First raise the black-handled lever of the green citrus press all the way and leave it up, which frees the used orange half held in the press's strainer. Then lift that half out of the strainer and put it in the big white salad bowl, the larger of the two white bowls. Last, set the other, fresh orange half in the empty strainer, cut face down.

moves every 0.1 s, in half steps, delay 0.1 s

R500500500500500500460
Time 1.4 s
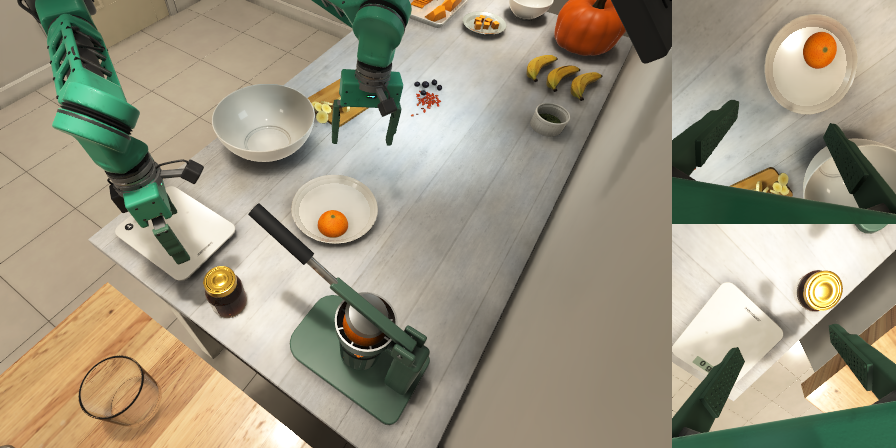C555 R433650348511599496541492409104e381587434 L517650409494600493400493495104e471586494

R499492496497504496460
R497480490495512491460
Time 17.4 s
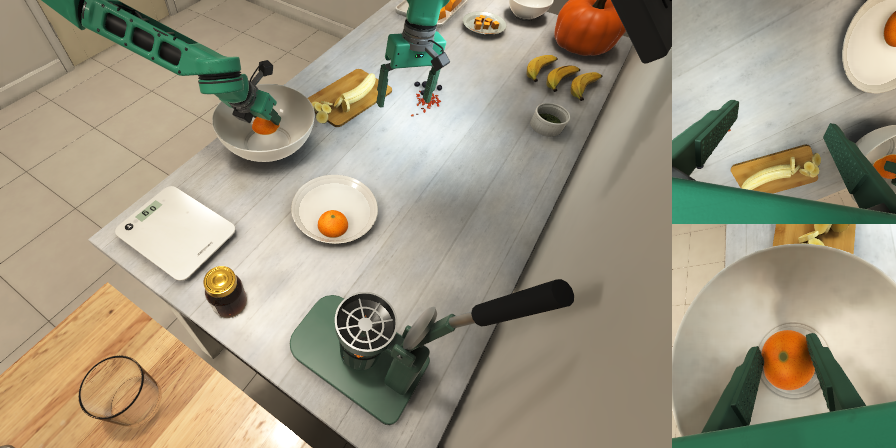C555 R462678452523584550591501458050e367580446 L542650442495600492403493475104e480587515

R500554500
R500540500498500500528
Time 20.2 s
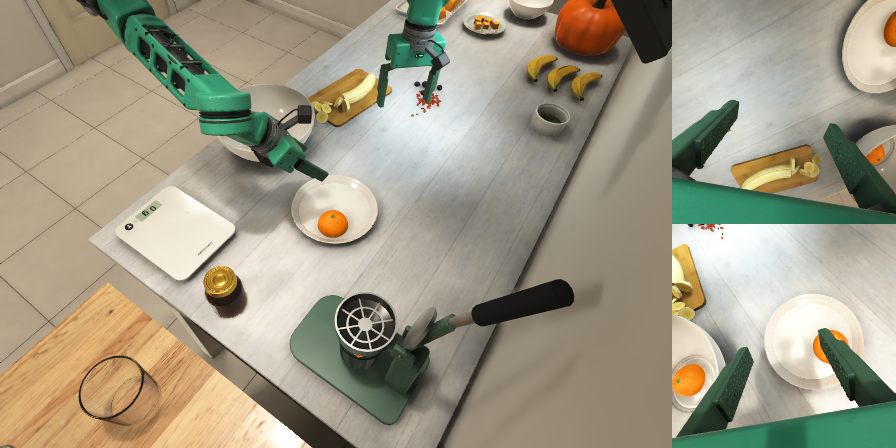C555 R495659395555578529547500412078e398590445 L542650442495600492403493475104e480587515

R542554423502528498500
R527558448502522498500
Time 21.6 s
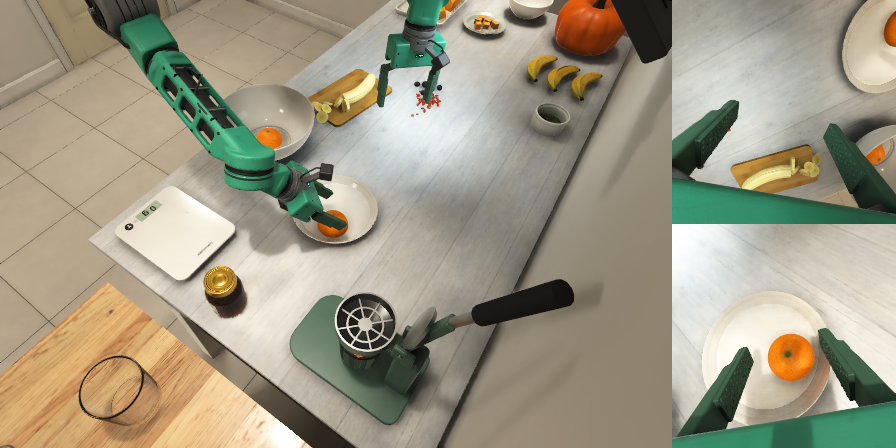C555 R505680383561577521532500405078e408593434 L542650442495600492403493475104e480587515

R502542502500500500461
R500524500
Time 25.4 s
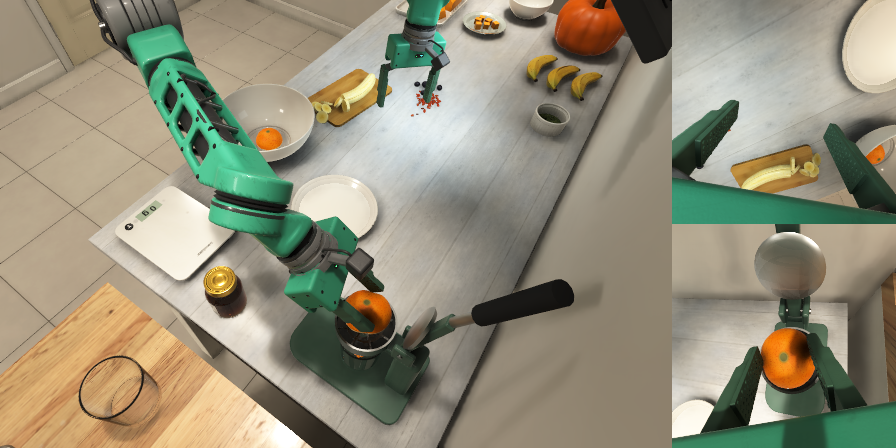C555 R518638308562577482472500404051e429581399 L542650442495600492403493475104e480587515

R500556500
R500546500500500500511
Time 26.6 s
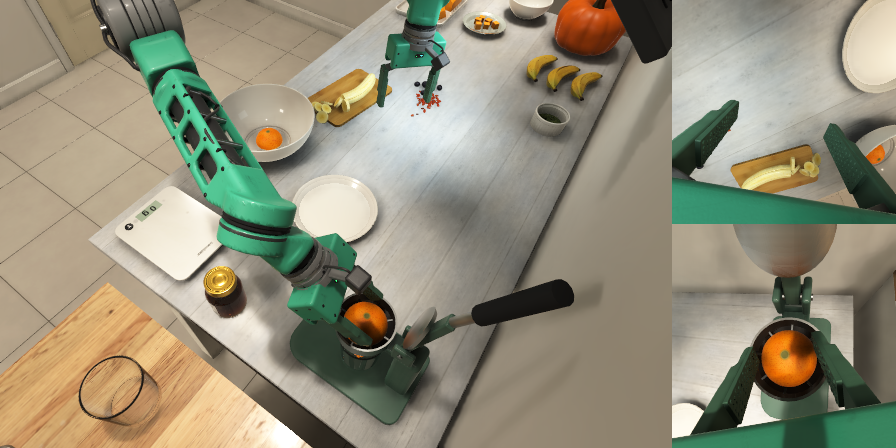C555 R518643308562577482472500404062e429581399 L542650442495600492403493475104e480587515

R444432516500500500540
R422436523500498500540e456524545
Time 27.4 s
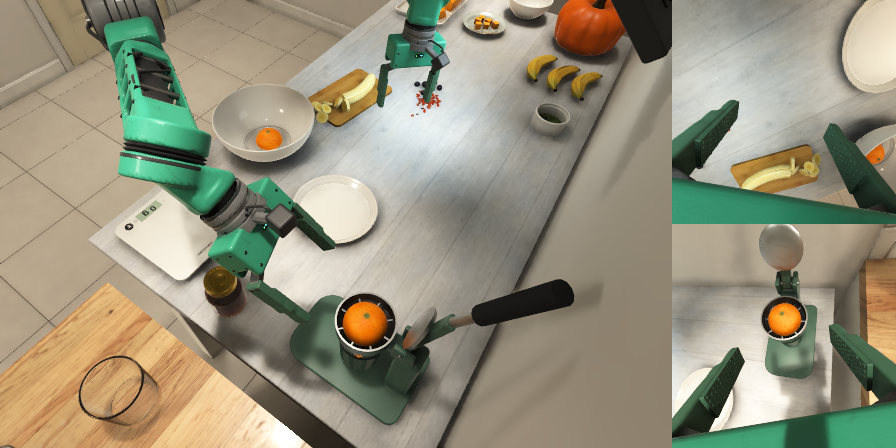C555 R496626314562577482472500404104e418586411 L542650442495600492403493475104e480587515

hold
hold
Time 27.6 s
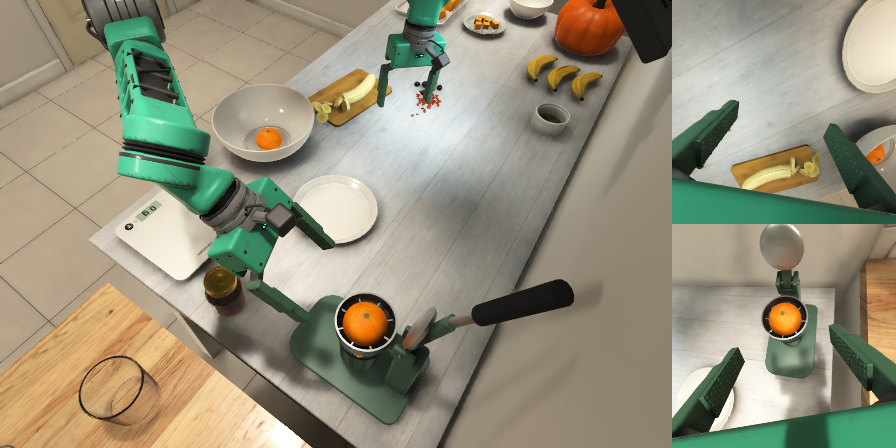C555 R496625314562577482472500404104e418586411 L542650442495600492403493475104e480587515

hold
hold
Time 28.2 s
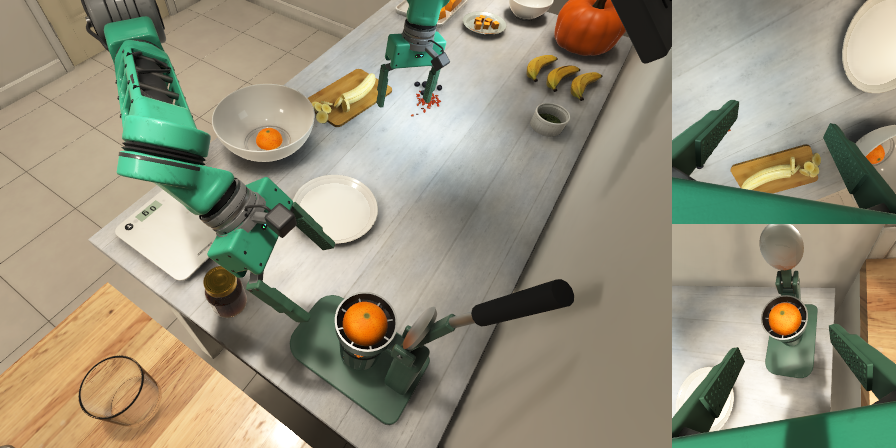C555 R496625314562577482472500404104e418586411 L542650442495600492403493475104e480587515

hold
hold
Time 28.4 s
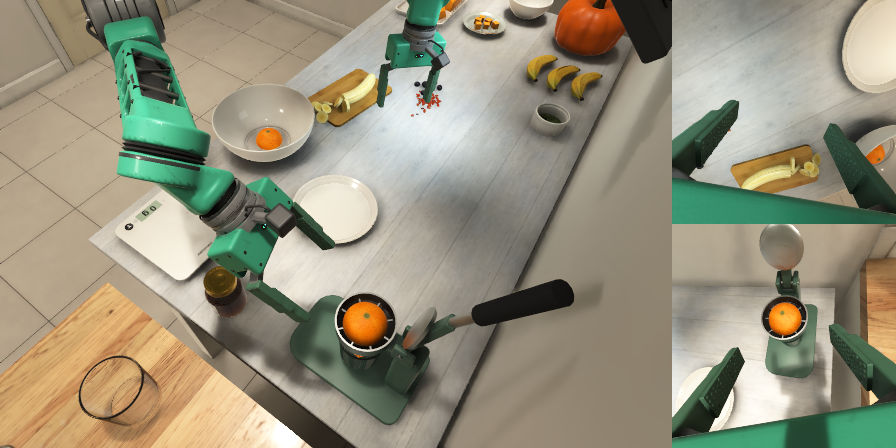C555 R496625314562577482472500404104e418586411 L542650442495600492403493475104e480587515

hold
hold
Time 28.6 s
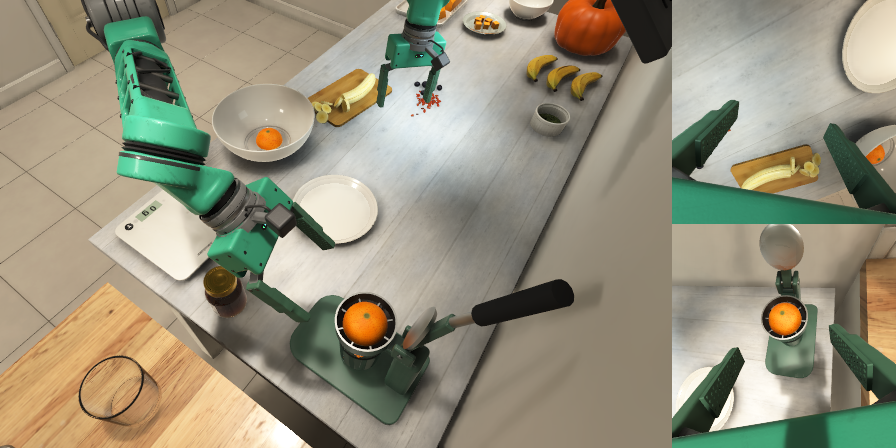C555 R496625314562577482472500404104e418586411 L542650442495600492403493475104e480587515

hold
hold
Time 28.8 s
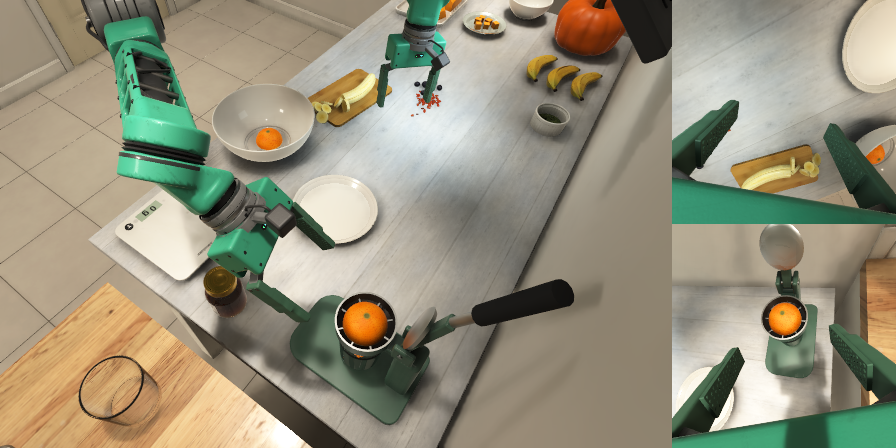C555 R496625314562577482472500404104e418586411 L542650442495600492403493475104e480587515

hold
hold
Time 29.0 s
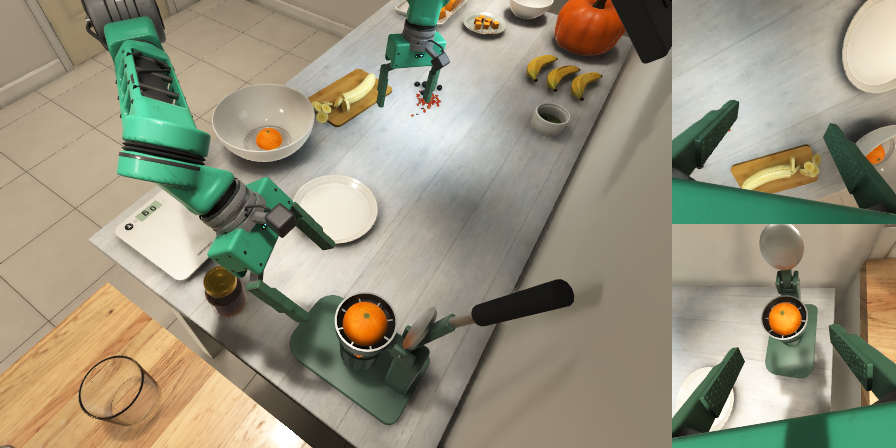C555 R496625314562577482472500404104e418586411 L542650442495600492403493475104e480587515

done
